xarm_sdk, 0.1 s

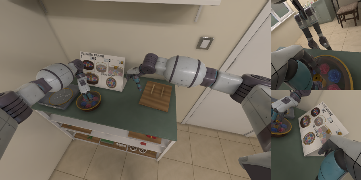R 678 -87 189, 0 0 -100, 85 52 0, 85, tips 21 -14 152, 22 128 153, 8 54 93. L 708 275 66, 0 1 -100, 90 44 0, 18, tips 23 -39 153, 34 -79 155, 8 -75 154. Base. Head -9 48. Camera 126 -12 733, 67 -11 -74, -16 -99 0
right.set_servo_cartesian([677.6, -87.0, 189.5, 179.8, 0.3, 121.3])
right.set_gripper_position(605)
right.move_thumb(21.4, -13.8, 151.8)
right.move_index(21.7, 128.1, 153.3)
right.move_middle(8.4, 54.5, 93.3)
left.set_servo_cartesian([707.5, 275.5, 66.0, 179.7, -0.5, 115.9])
left.set_gripper_position(129)
left.move_thumb(22.9, -38.5, 152.9)
left.move_index(34.4, -79.4, 155.0)
left.move_middle(8.0, -74.5, 153.8)
base.move(0.0, 0.0, 0.0)
head.move(-9.0, 47.6)

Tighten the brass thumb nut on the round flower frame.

right.set_servo_cartesian([677.4, -87.1, 189.4, 179.8, 0.3, 121.3])
right.set_gripper_position(608)
right.move_thumb(22.0, -14.2, 151.8)
right.move_index(21.6, 129.6, 153.0)
right.move_middle(8.4, 54.3, 93.7)
left.set_servo_cartesian([707.3, 275.5, 66.6, 179.7, -0.5, 115.8])
left.set_gripper_position(150)
left.move_thumb(22.9, -36.1, 152.4)
left.move_index(33.2, -81.9, 155.1)
left.move_middle(8.0, -77.8, 153.9)
